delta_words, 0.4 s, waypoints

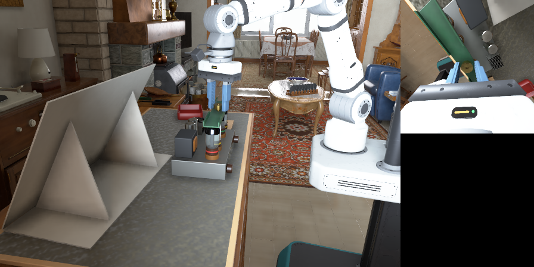R 51 239 878, 0 100 1, -80 -1 60, 35. Camera 1333, 0 34 94, 100 0 0

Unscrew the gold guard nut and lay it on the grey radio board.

R up 1 ccw 15 close 17
